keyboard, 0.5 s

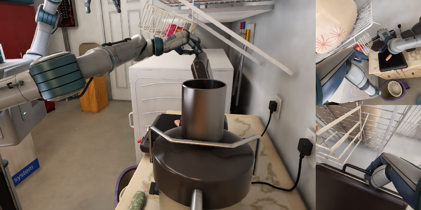R 140 78 792, 78 56 28, 61 -78 -15, 0, tips 16 44 118, 21 61 122, 5 56 121, -13 62 119, -28 56 107. L -204 -81 868, 0 100 0, -99 0 -17, 93, tips 15 10 122, 21 -103 119, 4 -105 123, -13 -106 119, -28 -102 98. Camera 479, -1 34 94, 100 3 0

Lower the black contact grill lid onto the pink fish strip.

R> a56 f24 w15 k2 l5 thumb 1 3 -1 ring 0 -3 -1 little 0 -1 0
